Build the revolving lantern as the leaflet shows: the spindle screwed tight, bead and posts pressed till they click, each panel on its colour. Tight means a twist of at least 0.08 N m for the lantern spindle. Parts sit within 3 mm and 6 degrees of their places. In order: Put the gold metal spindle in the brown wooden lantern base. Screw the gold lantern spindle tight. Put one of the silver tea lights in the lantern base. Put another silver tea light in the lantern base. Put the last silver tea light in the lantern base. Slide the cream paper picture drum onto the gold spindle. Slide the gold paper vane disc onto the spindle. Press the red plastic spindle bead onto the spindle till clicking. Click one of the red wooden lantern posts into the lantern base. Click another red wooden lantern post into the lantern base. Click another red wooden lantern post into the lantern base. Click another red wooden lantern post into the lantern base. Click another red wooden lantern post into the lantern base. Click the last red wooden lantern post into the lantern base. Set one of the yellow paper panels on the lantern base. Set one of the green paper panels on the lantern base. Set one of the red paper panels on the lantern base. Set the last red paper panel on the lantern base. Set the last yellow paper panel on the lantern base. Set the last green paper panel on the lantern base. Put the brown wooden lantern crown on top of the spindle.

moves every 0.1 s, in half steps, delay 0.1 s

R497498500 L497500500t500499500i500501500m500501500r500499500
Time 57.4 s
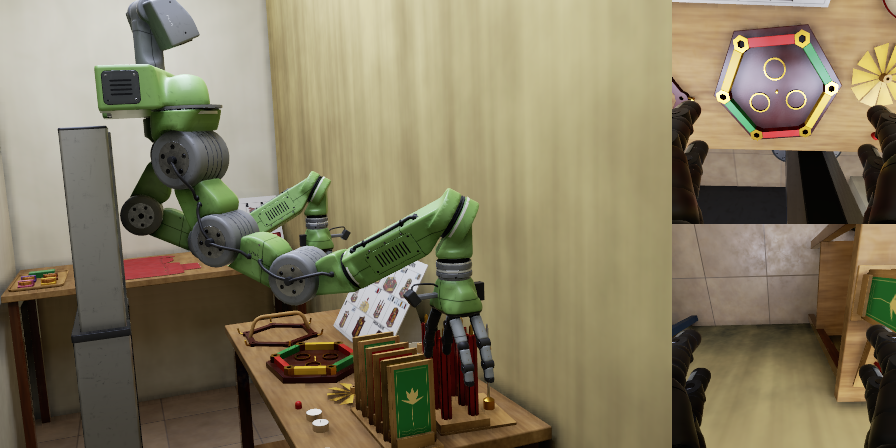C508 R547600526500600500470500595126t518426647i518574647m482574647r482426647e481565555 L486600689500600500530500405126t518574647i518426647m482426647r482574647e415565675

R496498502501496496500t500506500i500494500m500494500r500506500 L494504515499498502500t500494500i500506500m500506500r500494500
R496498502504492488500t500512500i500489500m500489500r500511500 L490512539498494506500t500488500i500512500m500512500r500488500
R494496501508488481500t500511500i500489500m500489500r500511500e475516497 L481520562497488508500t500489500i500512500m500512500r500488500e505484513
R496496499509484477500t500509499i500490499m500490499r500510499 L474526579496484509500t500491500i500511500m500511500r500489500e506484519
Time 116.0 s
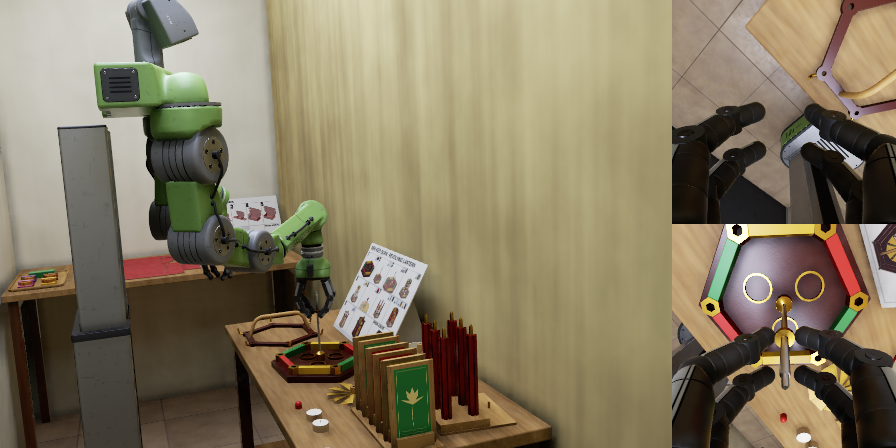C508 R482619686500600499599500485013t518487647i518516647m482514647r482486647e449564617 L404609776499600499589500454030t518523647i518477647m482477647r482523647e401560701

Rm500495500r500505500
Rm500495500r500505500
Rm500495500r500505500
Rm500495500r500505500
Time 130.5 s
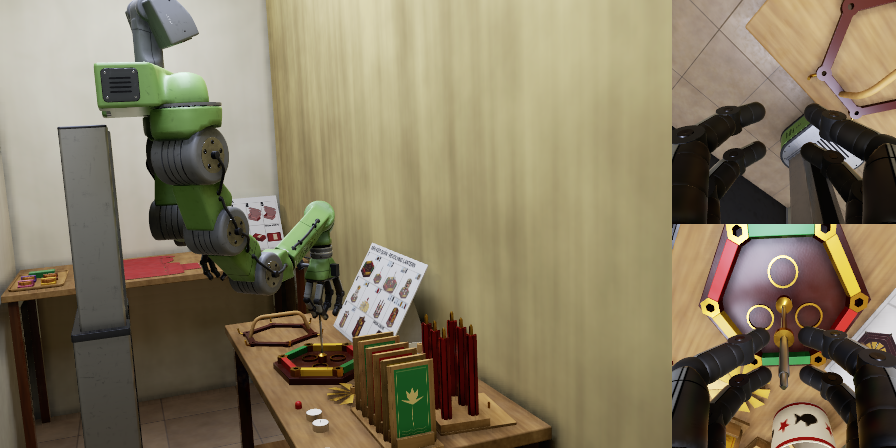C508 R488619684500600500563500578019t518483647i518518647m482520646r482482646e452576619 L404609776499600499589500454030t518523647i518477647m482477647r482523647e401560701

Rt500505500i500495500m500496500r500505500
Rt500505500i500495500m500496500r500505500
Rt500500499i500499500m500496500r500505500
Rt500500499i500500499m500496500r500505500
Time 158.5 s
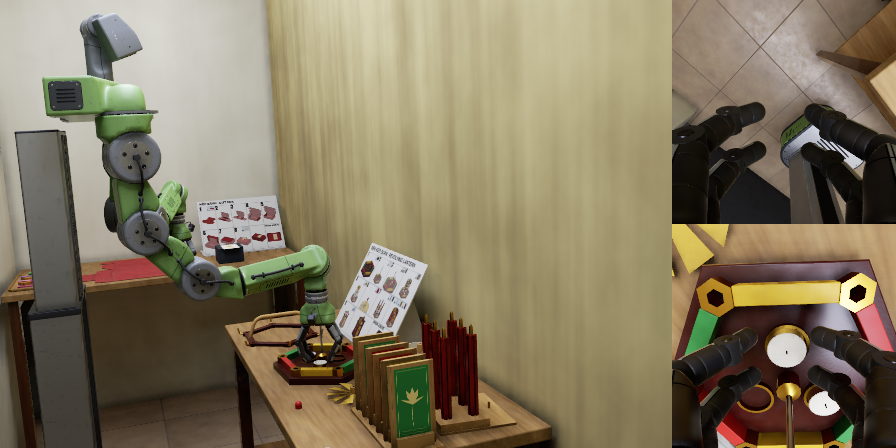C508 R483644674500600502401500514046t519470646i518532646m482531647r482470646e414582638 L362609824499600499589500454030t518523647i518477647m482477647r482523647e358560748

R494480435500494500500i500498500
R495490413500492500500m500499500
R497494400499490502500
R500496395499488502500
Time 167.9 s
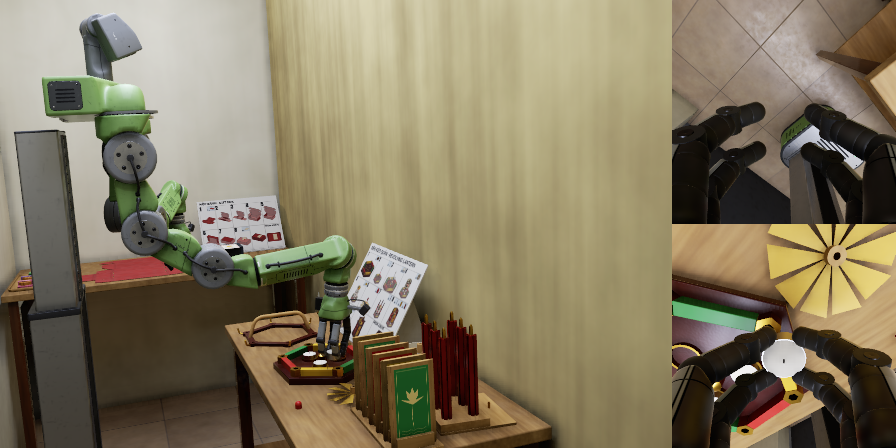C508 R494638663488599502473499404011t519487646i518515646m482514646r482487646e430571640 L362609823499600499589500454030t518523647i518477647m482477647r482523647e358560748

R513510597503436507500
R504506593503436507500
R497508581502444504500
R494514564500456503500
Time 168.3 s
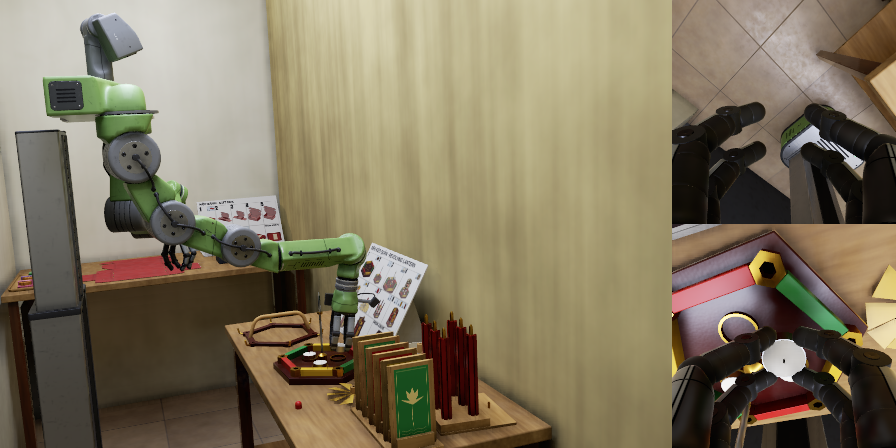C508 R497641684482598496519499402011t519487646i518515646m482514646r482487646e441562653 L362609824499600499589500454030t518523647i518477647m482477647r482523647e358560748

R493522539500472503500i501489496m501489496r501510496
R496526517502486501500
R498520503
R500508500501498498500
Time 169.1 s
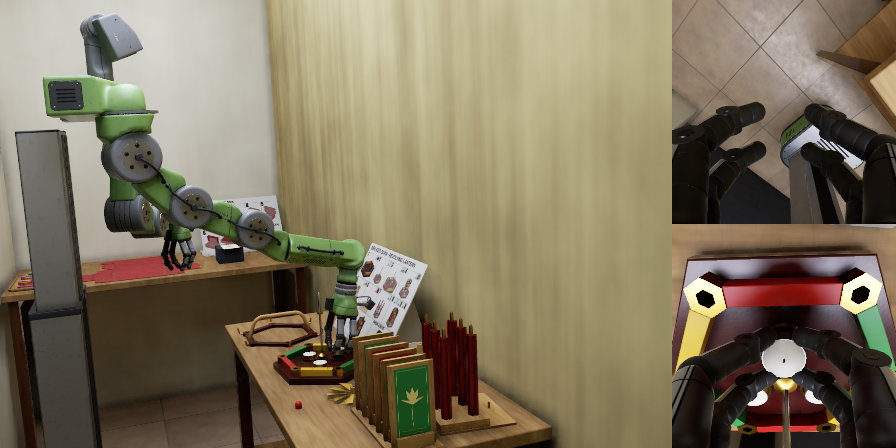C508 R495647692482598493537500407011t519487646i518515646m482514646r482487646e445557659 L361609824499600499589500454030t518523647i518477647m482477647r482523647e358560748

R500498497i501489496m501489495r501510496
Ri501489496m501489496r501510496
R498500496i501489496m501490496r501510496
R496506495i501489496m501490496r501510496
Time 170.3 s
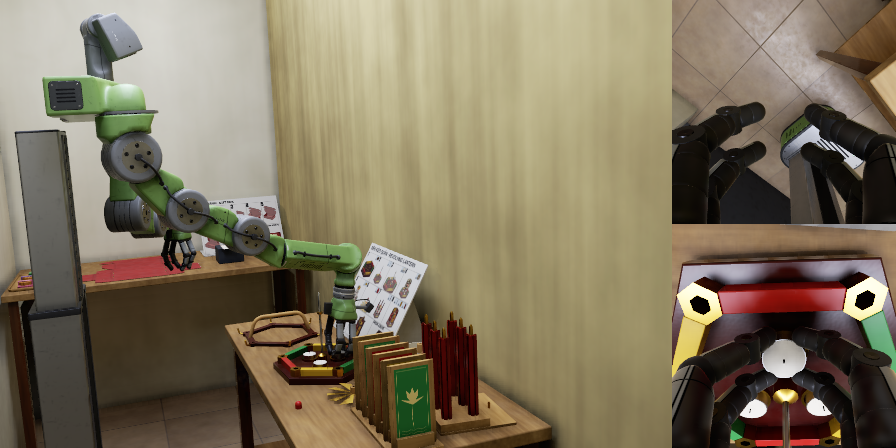C508 R495649691489599496537500407011t519487646i518515646m482514646r482487646e437565655 L361609823499600499589500454030t518523647i518477647m482477647r482523647e358560748

R495500497506500485500i502489496m502489496r502510497
Ri502489496m502490496r502510496
Ri502489496m502490496r502510496
Ri502489496m502489496r502510496
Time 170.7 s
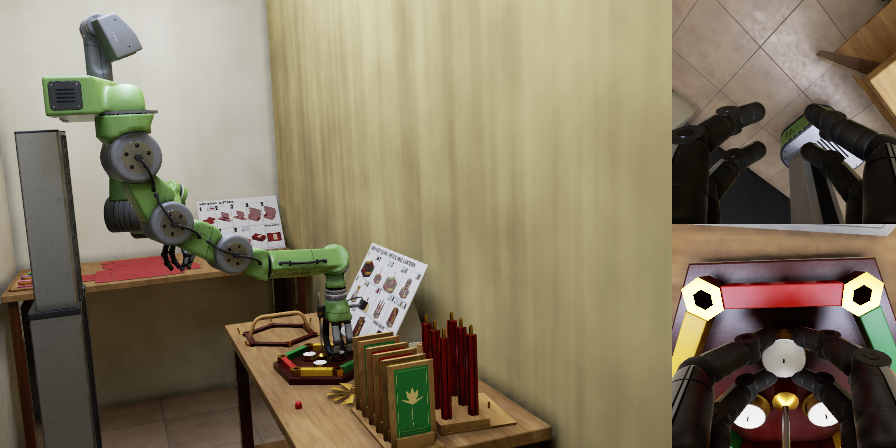C508 R495650691498600499537500407011t519487646i518515646m482514645r482487646e432570652 L362609824499600499589500454030t518523647i518477647m482477647r482523647e358560748

Ri502489496m502489496r502510496
R498500499i502489496m502489496r502510496
R498504499i502489496m502489496r502510497
R498504499i502489496m502489496r502510497
Ri502489496m502489495r502510496
R498504499i502489496m502489496r502510496
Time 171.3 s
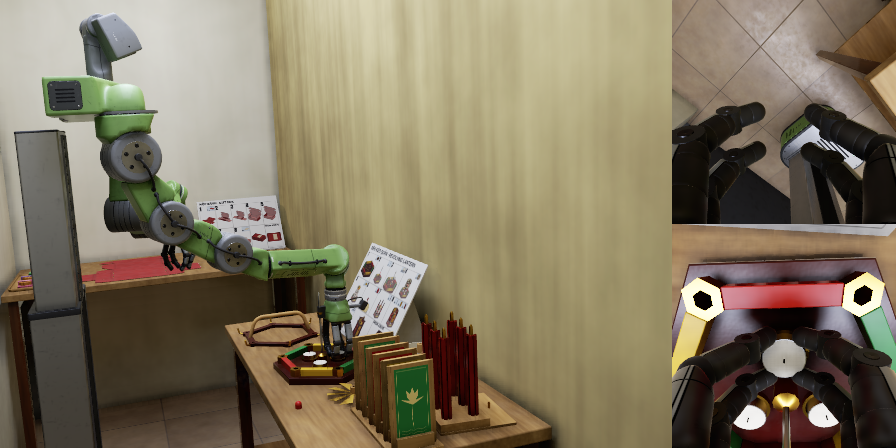C508 R495650691498600499537500407011t519487646i518515646m482514645r482487646e432570652 L361609823500600499589500454030t518523647i518477647m482477647r482523647e358560748

Ri502489496m502489496r502510496
Ri502489496m502489496r502509496
Rt499504498i501494498m501494498r501505498
R497504498t500499500i500499500m500499500r500501500
Ri500501500m500501500r500499500
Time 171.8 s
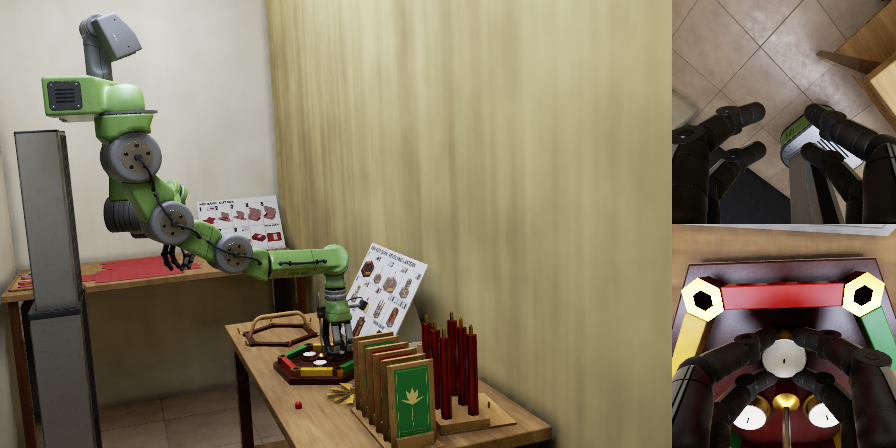C508 R495650691498600499537500407012t519487646i518515646m482514646r482486646e432570652 L361609823499600499589500454030t518523647i518477647m482477647r482523647e358560748

Rt500499500i500502500m500502500r500499500
Rt500498500i500503500m500502500r500498500
Rt500497500i500503500m500502500r500497500
R497494498t499490500i500510501m500510500r500489500
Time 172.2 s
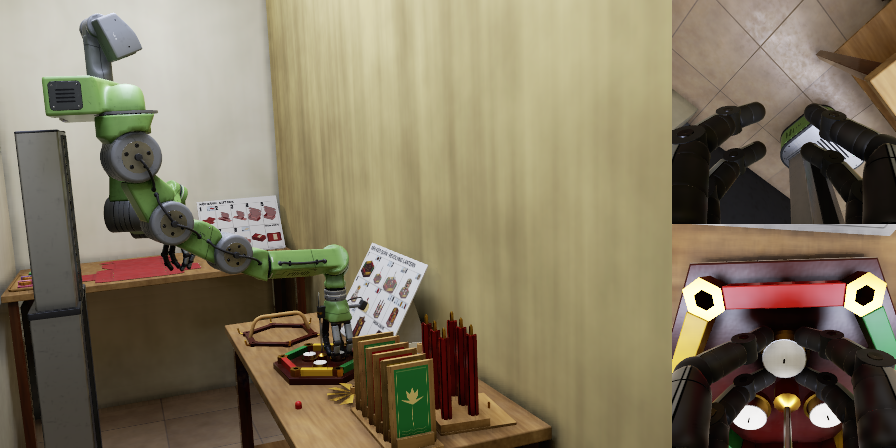C508 R495650692498600499537500407017t520484646i518517645m482516646r482485646e432570652 L361609824499600499589500454030t518523647i518477647m482477647r482523647e358560748

R497474498t499488500i500514501m500514500r500485500
R500460497500508500500t499492500i500511501m500511500r500489500
R502460494499522502500i500504501m500504501r500496501
R507470490499538504500i500499501m500499501
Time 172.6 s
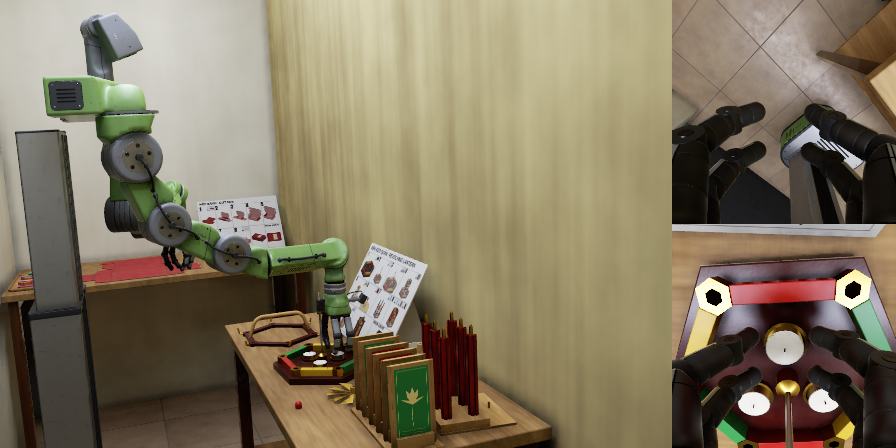C508 R495643691498600499530500405040t519473646i518529647m482529646r482472646e431570652 L362609824499600499589500454030t518523647i518477647m482477647r482523647e358560748

R515476493499548504500i500498500
R517480493500556507500
R517480493500560507500
R515482493501560506500
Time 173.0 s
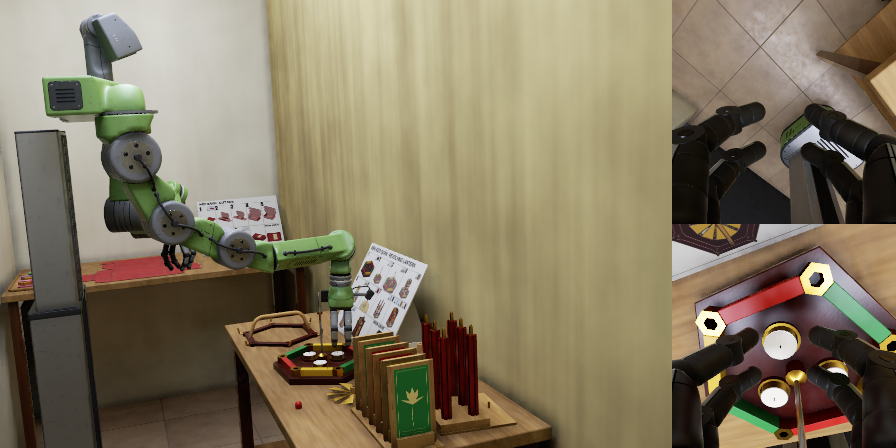C508 R498639690493600501490500400038t518473646i518527647m482527647r482473647e436566652 L362609824499600499589500454030t518523647i518477647m482477647r482523647e358560748

R513482492501560506500
R513480492503560507500
R512482494504560505500
R513482495502560504500
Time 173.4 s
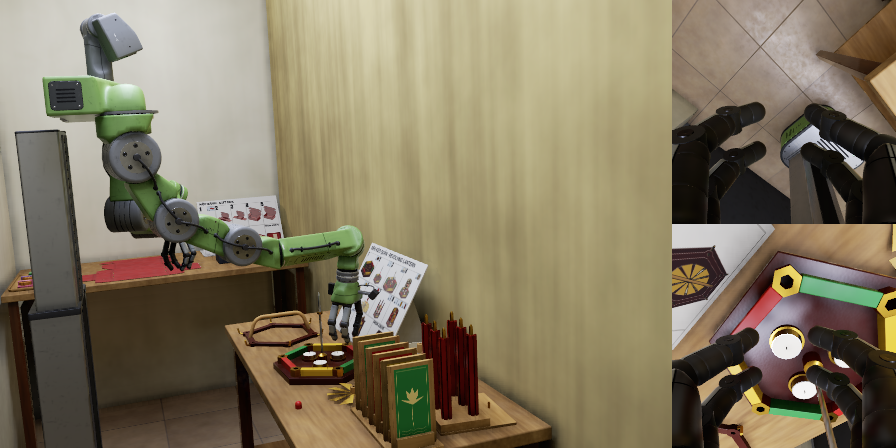C508 R501635689491599506448500415038t518473646i518527647m482527647r482473647e439565651 L361609824499600499589500454030t518523647i518477647m482477647r482523647e358560748

R512484494504560505500
R510484492505560503500
R510484492505562503500
R509482494505562503500
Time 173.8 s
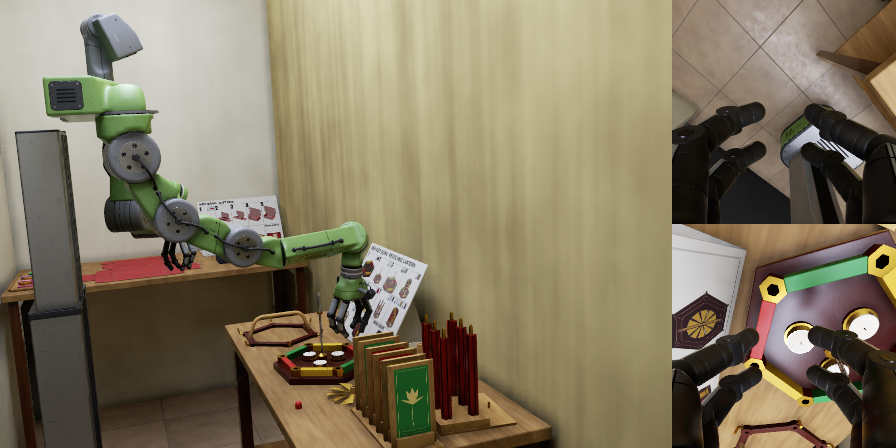C508 R504632689492599513415500447038t518473646i518527647m482527647r482473647e439566648 L362609824499600499589500454030t518523647i518477647m482477647r482523647e358560748

R508480496506560502500
R506480495504560501500
R505482496504560501500
R507482497506560502500
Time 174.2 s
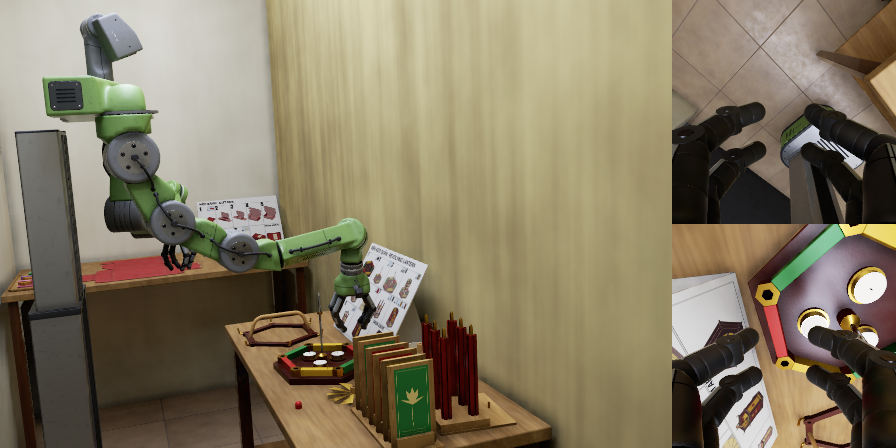C508 R506628689498598519401500489038t518473646i518527647m482527647r482473647e436569646 L361609824499600499589500454030t518523647i518477647m482477647r482523647e358560748

R504482498506560502500
R504482498506560499500
R503484500504560498500
R503486500504560498500
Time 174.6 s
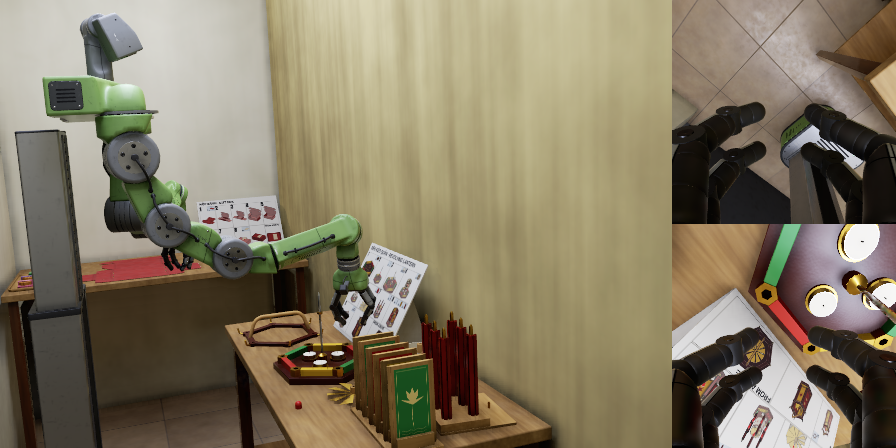C508 R508624689508597521406500534038t518473646i518527647m482527647r482473647e433572644 L362609824499600499589500454030t518523647i518477647m482477647r482523647e358560748

R503484502504556498500
R502488501504546498500
R501490498504536498500
R500494497503522500500
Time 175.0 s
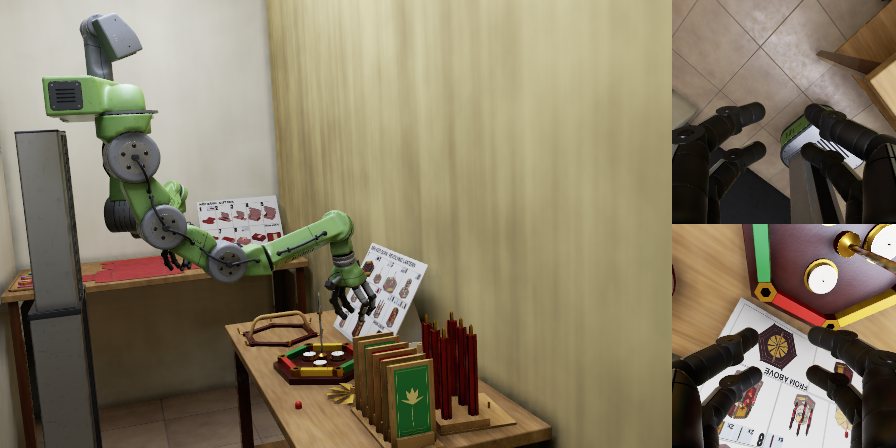C508 R509622689517597520423500564038t518473646i518527647m482527647r482473647e429574644 L361609824499600499589500454030t518523647i518477647m482477647r482523647e358560748

R500496497501510498500
hold
R498500499500500500500
hold
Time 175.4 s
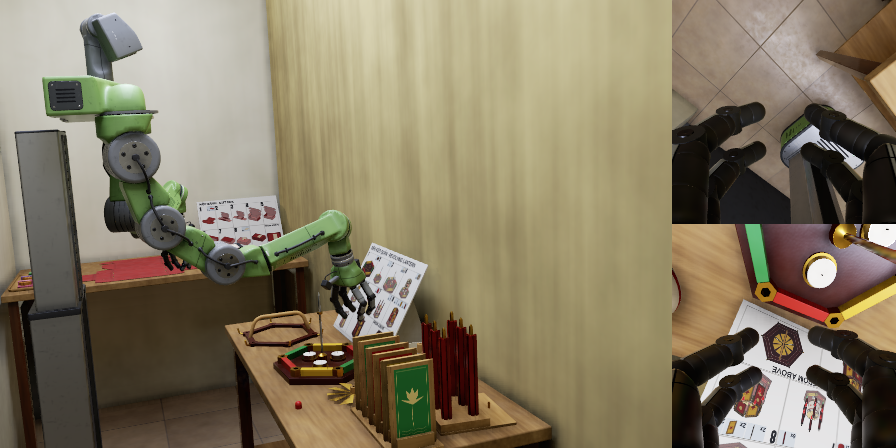C508 R509622689518596519426500568038t518473646i518527647m482527647r482473647e429574644 L362609824499600499589500454030t518523647i518477647m482477647r482523647e358560748

B501497500
B505488500
B510475500
B514462500
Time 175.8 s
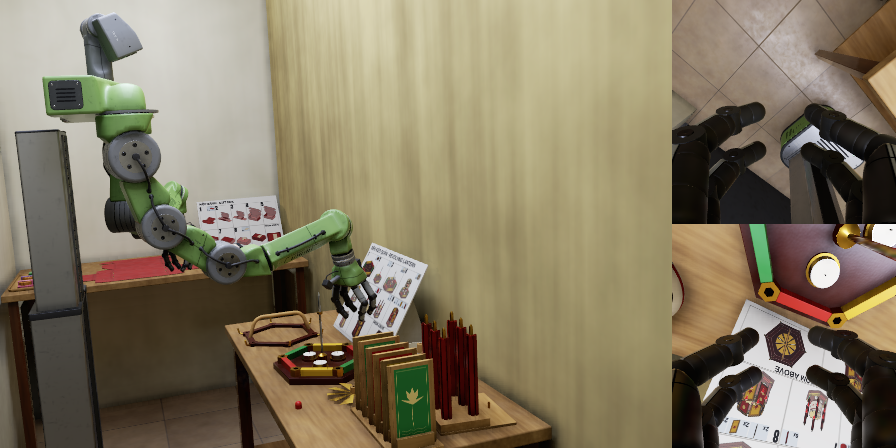C508 R511621686518596519426501568038t518473646i518527647m482527647r482473647e433574640 L364610821500600499589499454030t518523647i518477647m482477647r482523647e362560744

B518452500
B520445500
B521443499
B522443499
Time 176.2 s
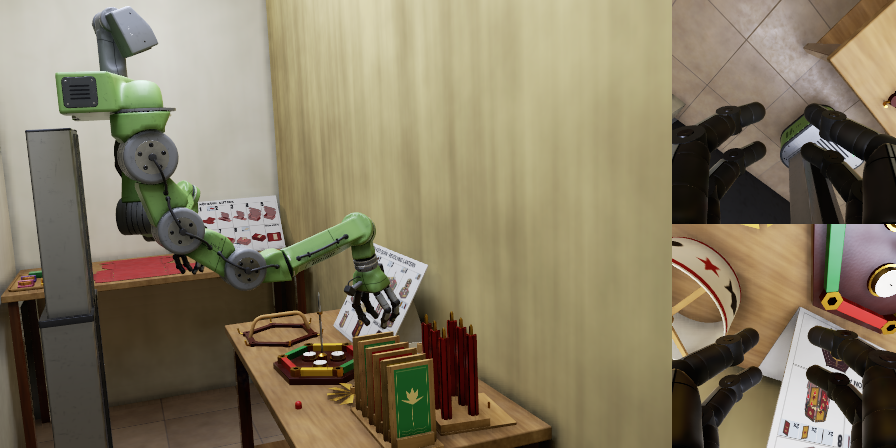C508 R528622665518596520426500568038t518473646i518527647m482527647r482473647e447574621 L380609800499600499589500453030t518523647i518477647m482477647r482523647e376560724

B521447500
R495496504 B518453500
B513463500
B509475500
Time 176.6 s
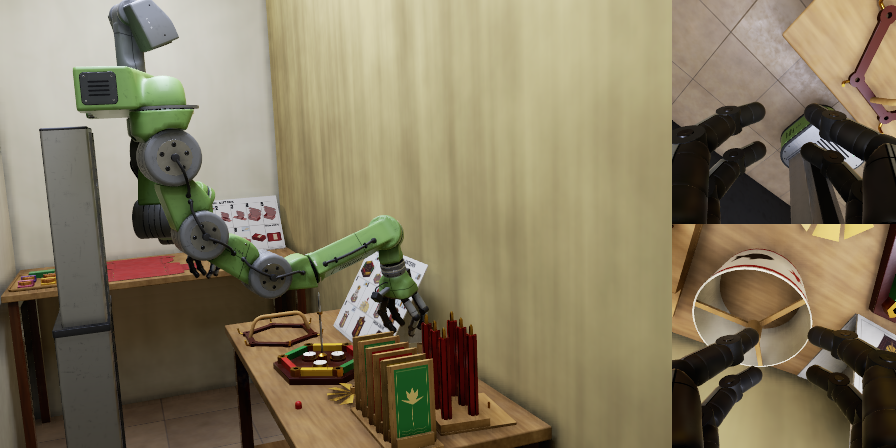C508 R541622648518596520426500568038t518473646i518527647m482527647r482473647e460574604 L394609783499600499589501453030t518523647i518477647m482477647r482523647e390560708

B504489500
hold
hold
hold
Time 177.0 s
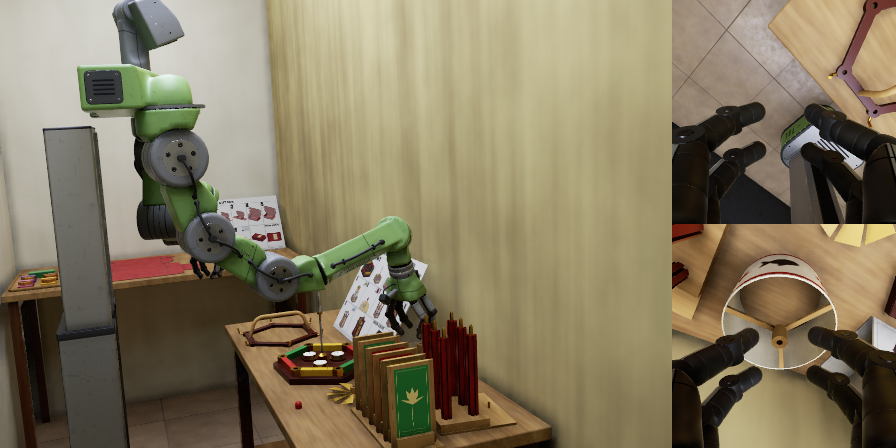C508 R542621647518596519426500568038t518473646i518527647m482527647r482473647e462574602 L395609781500600499589500453030t518523647i518477647m482477647r482523647e392560706

hold
hold
hold
hold
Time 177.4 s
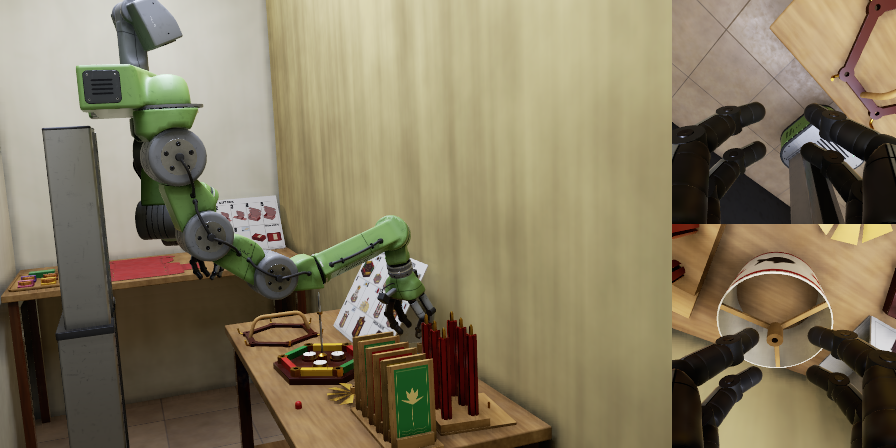C508 R542622646518596519426500568038t518473646i518527647m482527647r482473647e462574602 L395609781499600499589500453030t518523647i518477647m482477647r482523647e392560705

hold
hold
R500498500500514500500t500501500i500499500m500499500r500501500
R506500499500528500500t500502500i500495499m500495499r500505499
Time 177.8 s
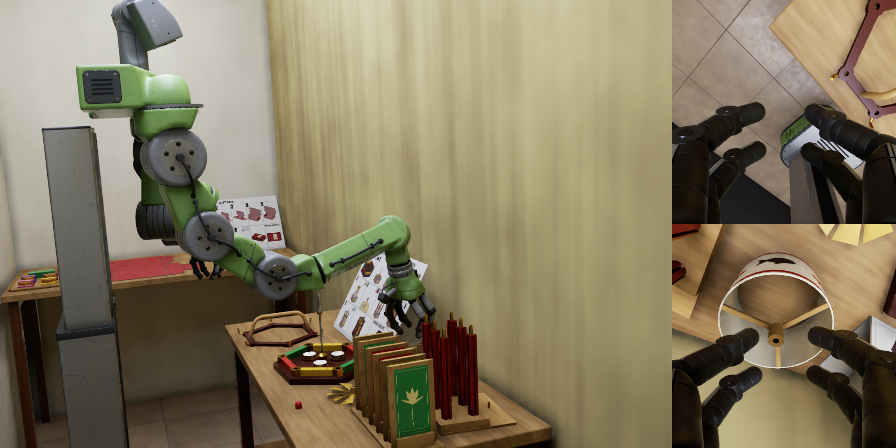C508 R542622647519597519429500570037t518473646i518527647m482527647r482473647e462574602 L395609781500600499589500453030t518523647i518477647m482477647r482523647e392560706

R510500500500542500500t500501500i500499500m500499500r500501500
R512500501500552500500
R513500502500556500500m500502500
R515500503501558498500
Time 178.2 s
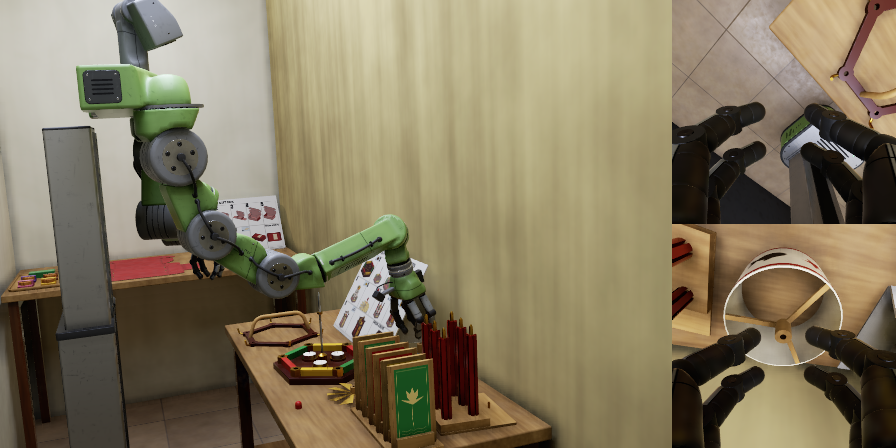C508 R545622647524597511458500591035t518475646i518525647m482525647r482474647e463574605 L395609781499600499589500453030t518523647i518477647m482477647r482523647e392560706

R515502503501560498500
R515502503500560500500
R513502502500556500500
R510502502500550500500
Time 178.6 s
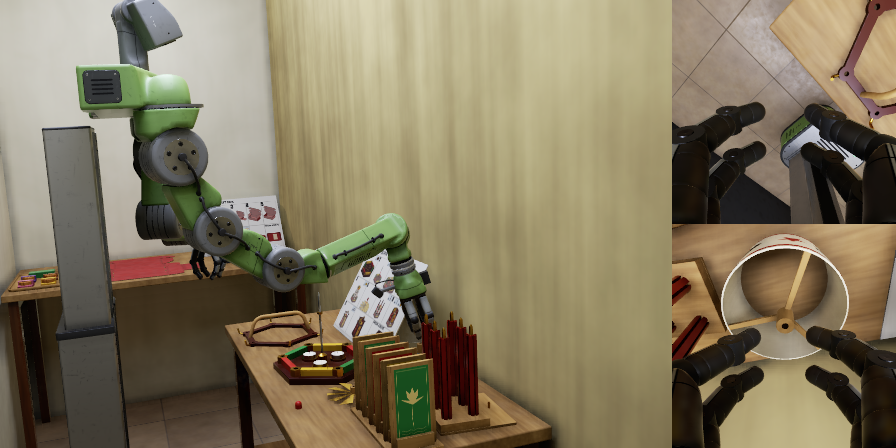C508 R549623648526596500501500600035t518475646i518526647m482526646r482474647e466571609 L395609781499600499589500453030t518523647i518477647m482477647r482523647e392560706

R506508499500536500500
R504512498501522498500
R501514498501512498500
R500508500500506500500
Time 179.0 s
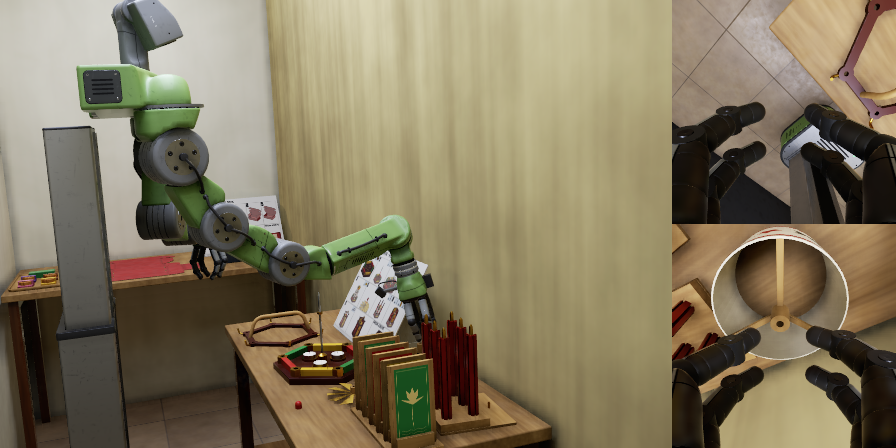C508 R550625648526596495520500598035t518475646i518526647m482526646r482474647e468569611 L395609781499600499589500453030t518523647i518477647m482477647r482523647e392560705

hold
hold
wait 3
R499498494
hold
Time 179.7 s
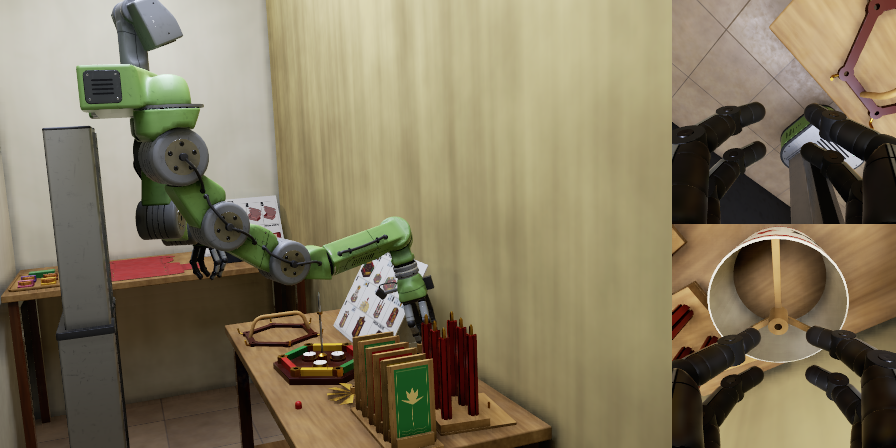C508 R550626648526597494521500598035t518475646i518526647m482526646r482474647e468569611 L395609781499600499589500453030t518523647i518477647m482477647r482523647e392560706

hold
hold
R502514494t500504500i500495500m500495500r500505500
R504530491
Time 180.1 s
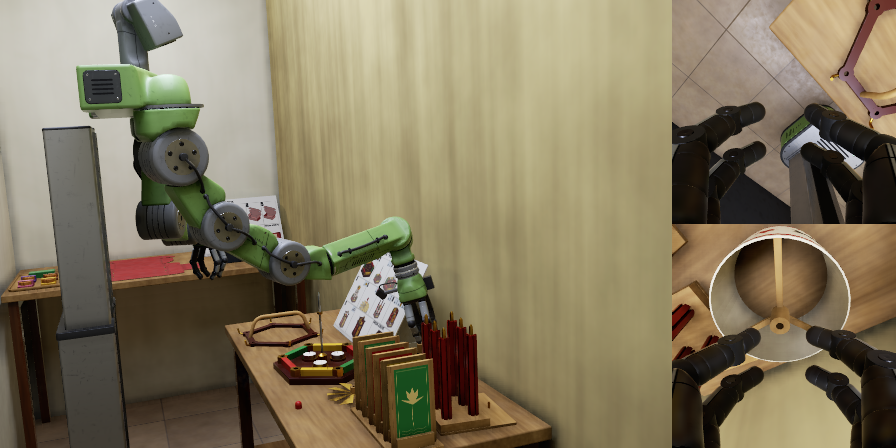C508 R550626648526596494521500598035t518475646i518525647m482526646r482474647e468569611 L395609781499600499589500453030t518523647i518477647m482477647r482523647e392560706

R503532492t500504500i500495500r500505500
R499524494t500504500i500495500m500495500r500505500
R500514497t500504500i500495500m500496500r500505500
Rt500504500i500495500m500496500r500505500
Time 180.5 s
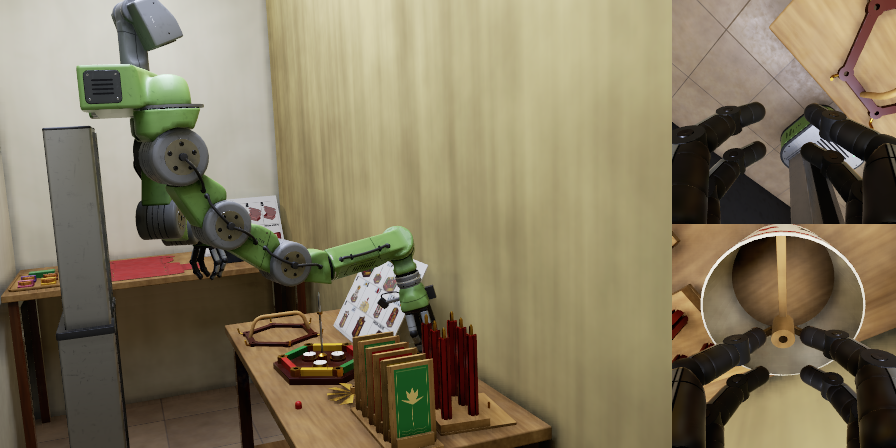C508 R551632647525597494521500598023t518480646i518519647m482520646r482480647e469570611 L395609781499600499589500453030t518523647i518477647m482477647r482523647e392560706

R498502496t500504500i500495500m500495500r500506500
Rt500504500i500495500r500505500
R498502496t500504500i500495500m500495500r500506500
Rt500499500i500494500m500495500r500506500
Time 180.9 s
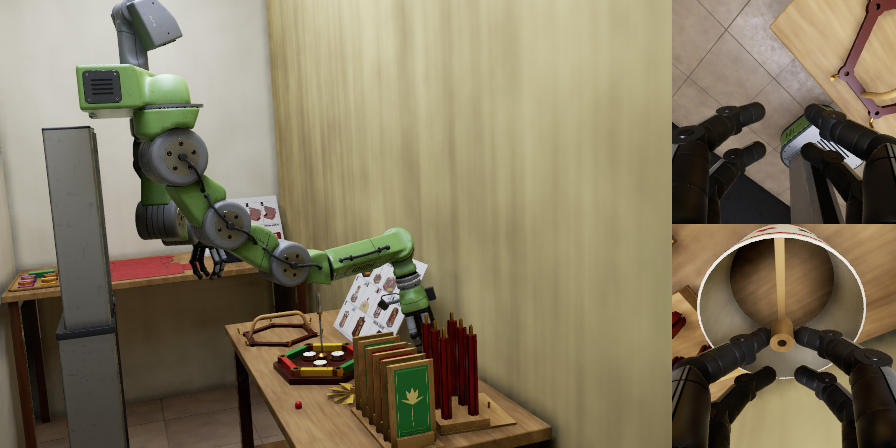C508 R551632647526596495521500598016t518484647i518516647m482515646r482487647e469570611 L395609781500600499589500454030t518523647i518477647m482477647r482523647e392560706

Rm500495500r500506500
Ri500493499m500495500r500506500
Ri500499499m500495500r500505500
Rm500495500
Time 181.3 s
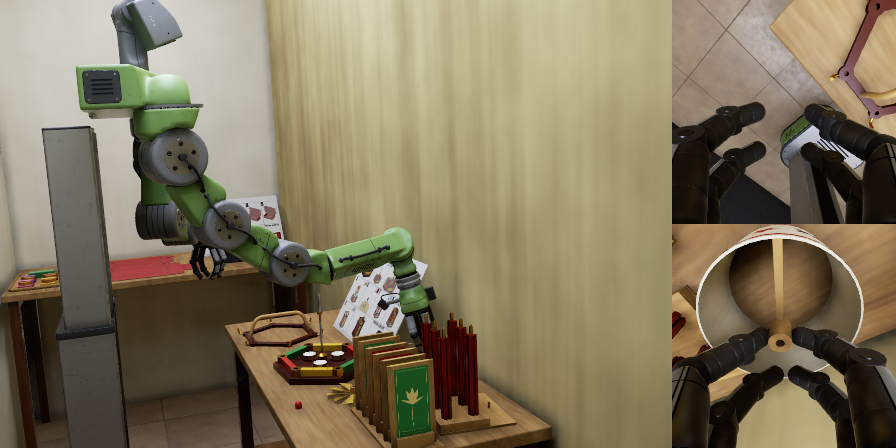C508 R551632647526597495521500598015t518482647i518513647m482509647r482493647e469570611 L395609781499600499589500453030t518523647i518477647m482477647r482523647e392560706

Ri500497499m500499499r500502499
Rt500505498i500491497m500494497r500507496
Rr500508496
hold
hold
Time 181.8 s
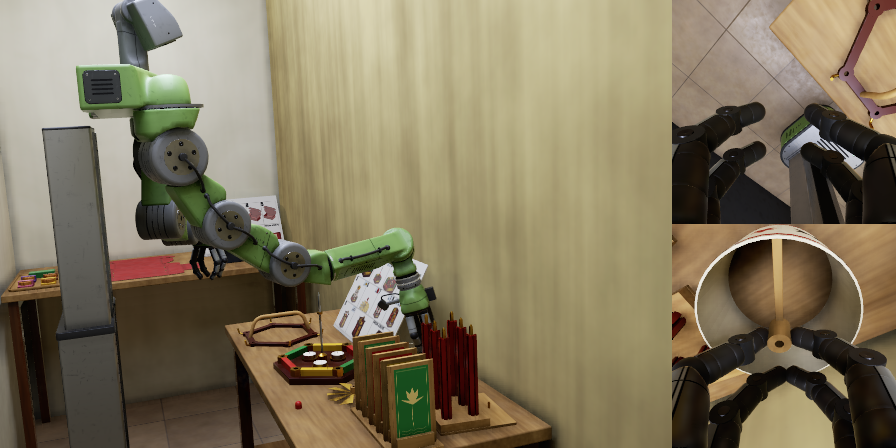C508 R551632647526597495521500598013t518483646i518512646m482508646r482495646e469570611 L395609781499600499589500453030t518523647i518477647m482477647r482523647e392560705

R498500496i500493498
R498492496
R498482496
R498466499
R498458499
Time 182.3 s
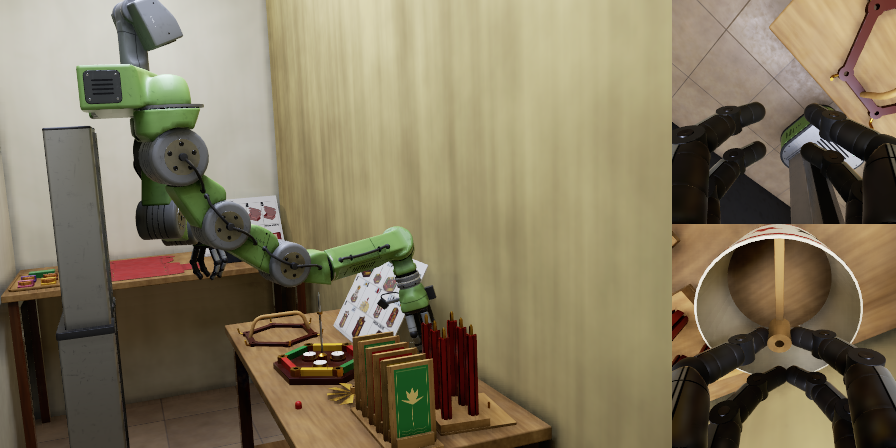C508 R551630647526597494521500598013t518483646i518512646m482508646r482496646e468570611 L395609781499600499589500453030t518523647i518477647m482477647r482523647e392560706

R498456499
R498458499
R498474499
hold
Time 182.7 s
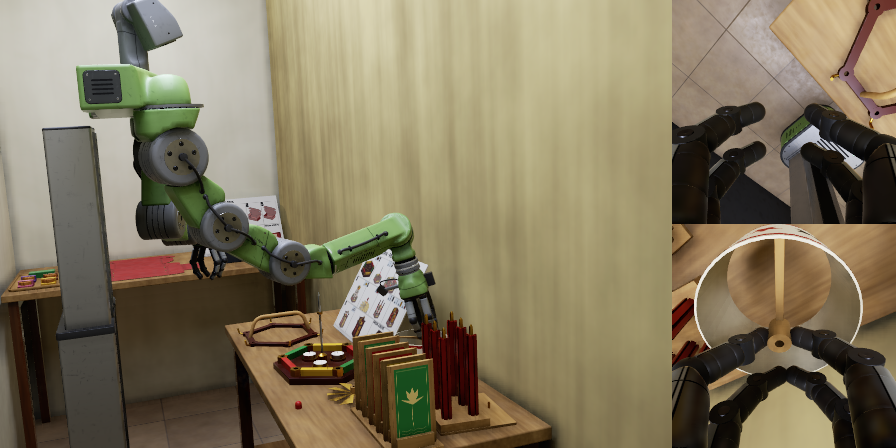C508 R551621647526596495521500598013t518483646i518512646m482508646r482496646e469568611 L395609781499600499589500453030t518523647i518477647m482477647r482523647e392560706

R499498497
hold
R497496498
R485484507
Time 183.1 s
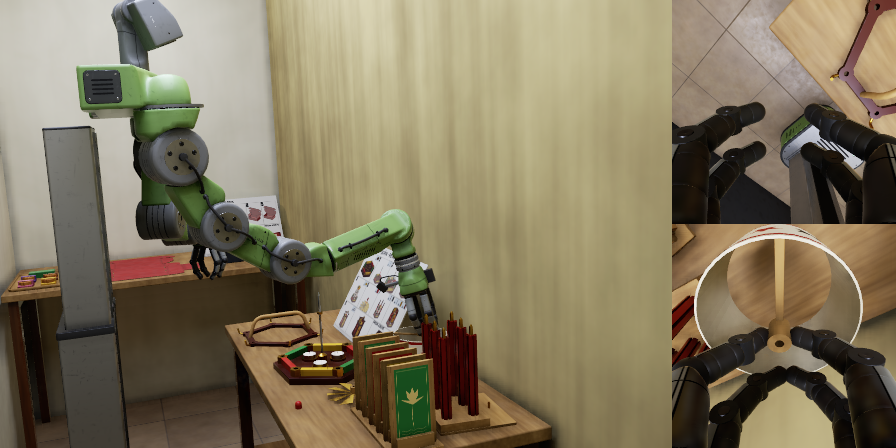C508 R551621647526597494521500598013t518483646i518512646m482508646r482496646e469568611 L395609781499600499589500453030t518523647i518477647m482477647r482523647e392560706

R471468517
R457452524502500501500
R445440530500500503500
R438430533
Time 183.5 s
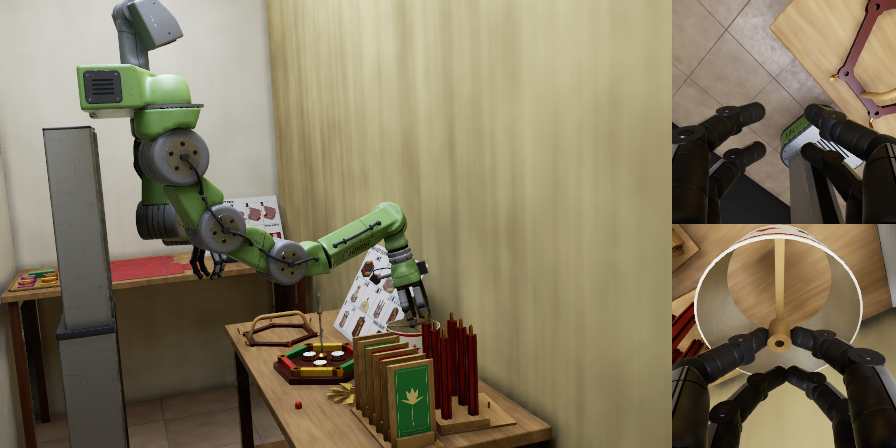C508 R544613651525597495521499598013t518483646i518512647m482508646r482496646e465569612 L395609781499600499589500453030t518523647i518477647m482477647r482523647e392560706

R439424535500502503500
R437424541
R436426546499500504500
R436430546499500504500
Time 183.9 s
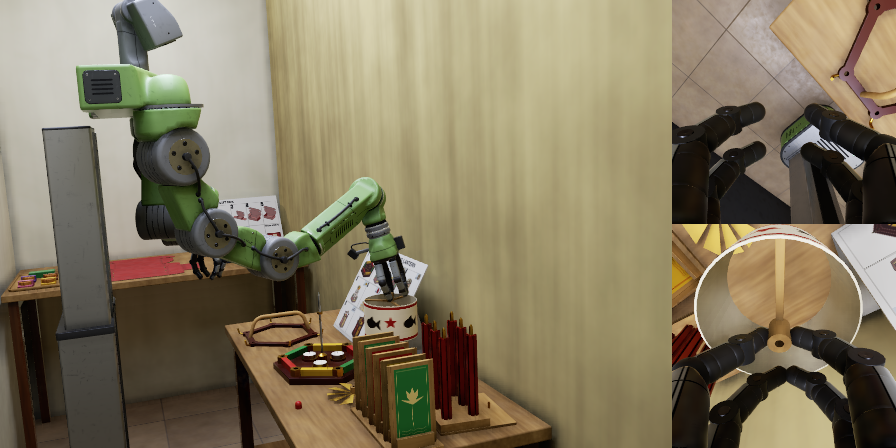C508 R531598660525597495522499598013t518483646i518512646m482508646r482496646e460565617 L395609781499600499589500453030t518523647i518477647m482477647r482523647e392560706

R434434546499502504500
R431432547
R428432545
R425442545
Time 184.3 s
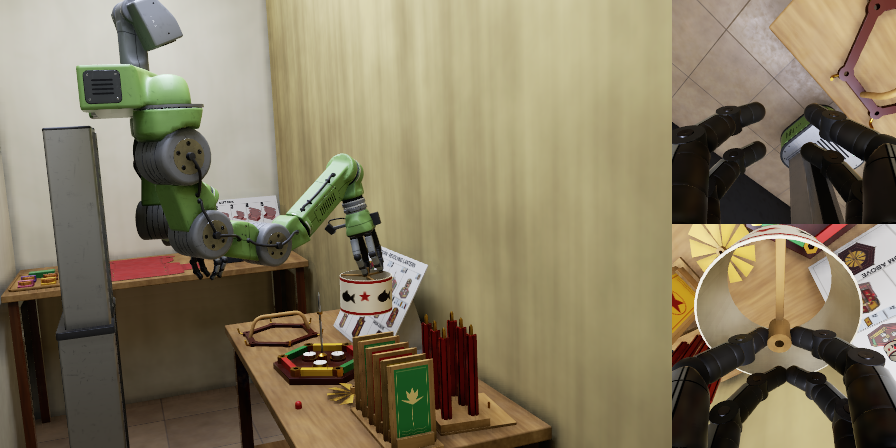C508 R517583670523597495523500597013t518483646i518512646m482508646r482496646e455557622 L395609781499600499589500453030t518523647i518477647m482477647r482523647e392560705

R421456547500500500500
R417470549498500499500
R414482550500500497500
R425500541500498497500
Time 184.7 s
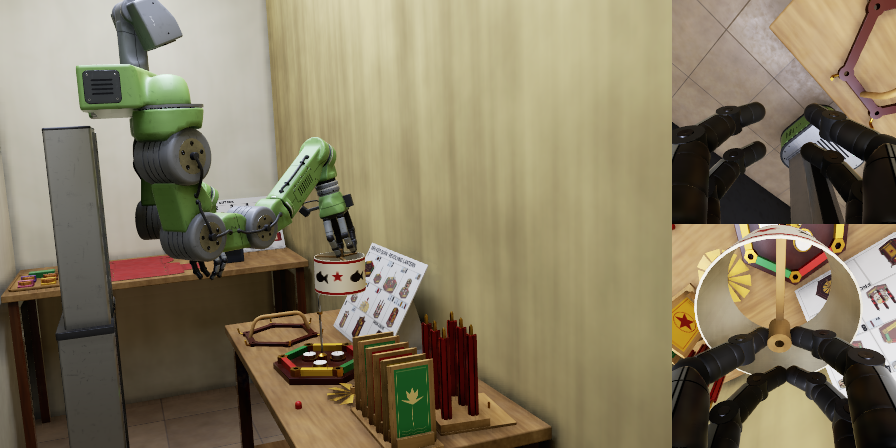C508 R500575680524597494523500597013t518483646i518512646m482508646r482496646e446549626 L395609781499600499589500453030t518523647i518477647m482477647r482523647e392560705

R445518530
R466540518
R480558508500498500500
R494570501
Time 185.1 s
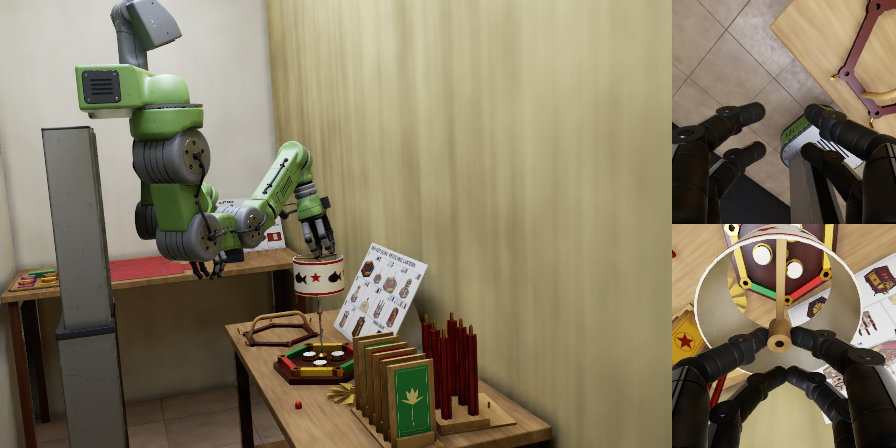C508 R489581686525597494522500598013t518483646i518512646m482508646r482496646e442556627 L395609781499600499589500453030t518523647i518477647m482477647r482523647e392560705

R500570500
R499556497
R495538497
R495522497
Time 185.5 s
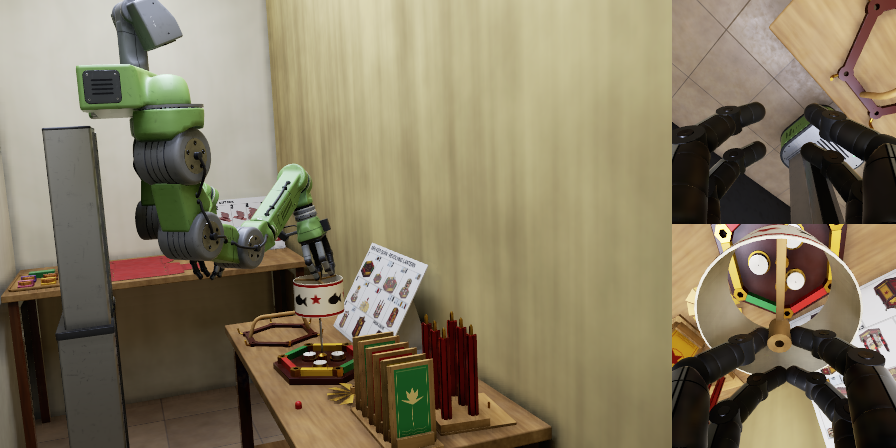C508 R489594687526597494521500598013t518483646i518512646m482508646r482496646e442565626 L395609781499600499589500453030t518523647i518477647m482477647r482523647e392560705

R498512496
hold
R500502497
R500500497
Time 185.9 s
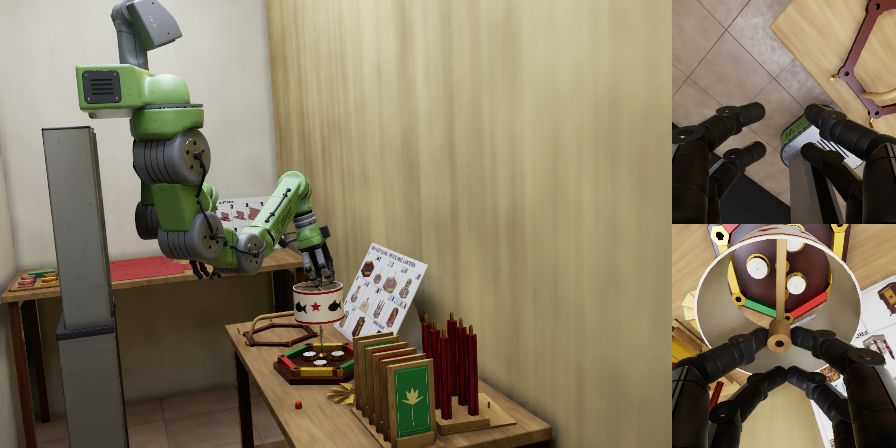C508 R489597687526597494521500598013t518483646i518512646m482508646r482496646e441566626 L395609781499600499589500453030t518523647i518477647m482477647r482523647e392560705

hold
hold
R498500499
R498504499
R498506499
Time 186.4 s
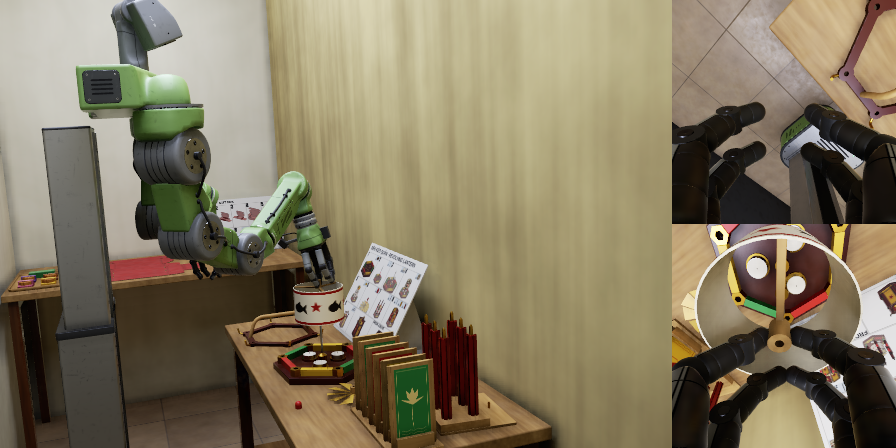C508 R489598687526597494521500598013t518483646i518512646m482508646r482496646e442567626 L395609781499600499589500453030t518523647i518477647m482477647r482523647e392560705

R498508499
R498508499
R498506499
R497506498
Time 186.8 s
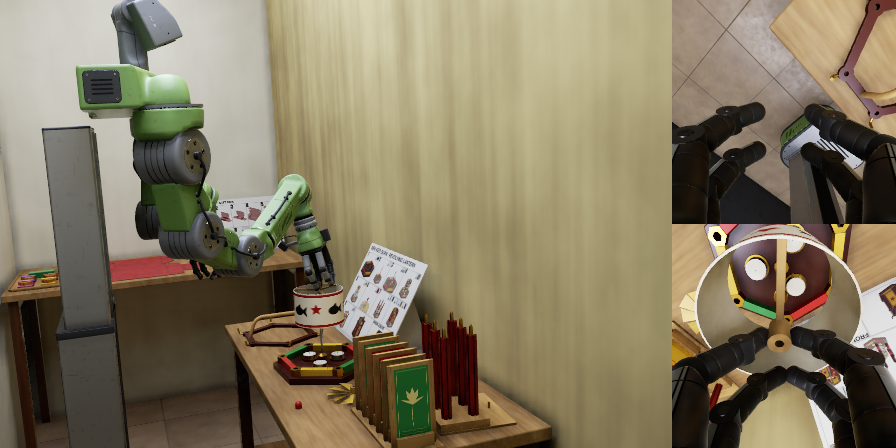C508 R489600687526597494521500598013t518483646i518512646m482508646r482496646e441568626 L395609781499600499589500453030t518523647i518477647m482477647r482523647e392560705

R498506496
R498506496
R500506497
R498508499
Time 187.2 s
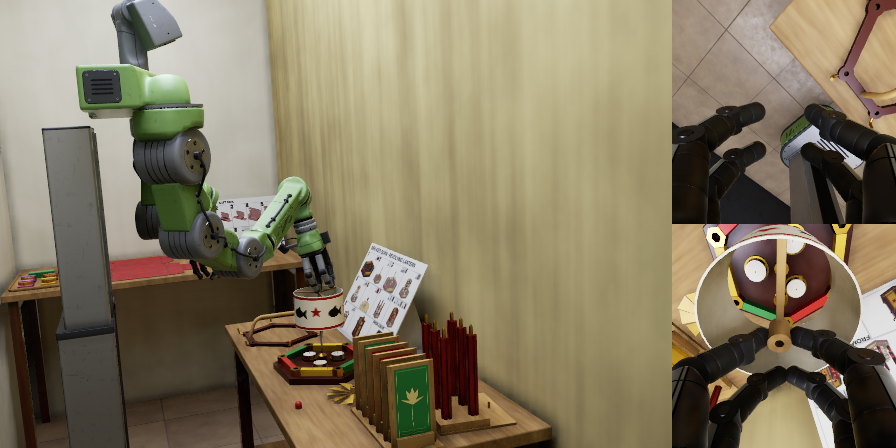C508 R489601687526597494521500598013t518483646i518512646m482508646r482496646e441569625 L395609781499600499589500453030t518523647i518477647m482477647r482523647e392560705

R498508499
R498508499
R498508496
hold
